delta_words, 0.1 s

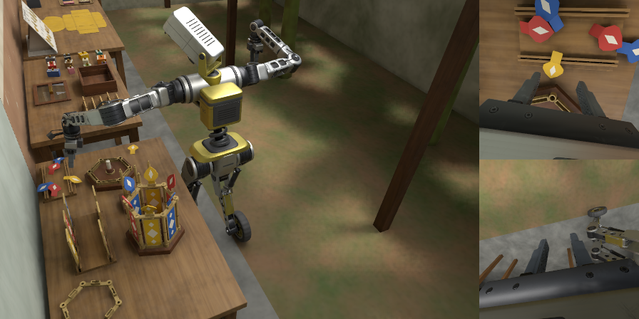R 132 937 2058, 0 100 0, 42 0 -91, 39. L -705 1123 1318, -15 97 -18, -26 14 95, 64. Base. Camera 1233, 3 63 77, 100 -5 0

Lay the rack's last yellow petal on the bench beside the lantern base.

R up 1 tipaway 0 L left 4 down 14 near 16 tipnear 1 cw 3 B500500500
